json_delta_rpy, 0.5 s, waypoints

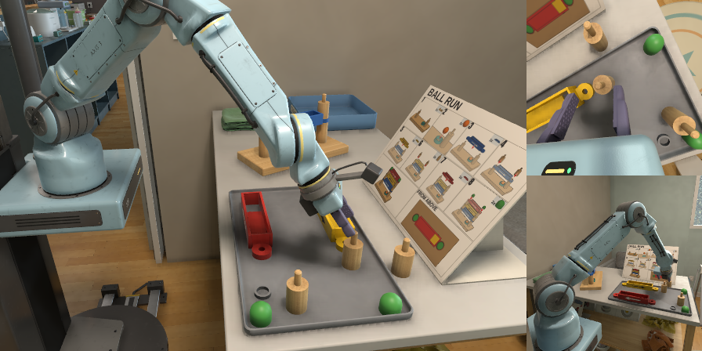R 629 -349 104, 54 -17 -83, -29 -96 0, 54. Base. Camera 403 -910 496, 12 89 -44, 99 -13 0

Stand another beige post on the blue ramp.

{"arm": {"position": {"x": 14.3, "y": -4.2, "z": -55.7}, "rotation": {"roll": -0.1, "pitch": 0.1, "yaw": 0.1}}, "base": {"forward": 0.0, "left": 0.1, "turn_left": 0.0}}
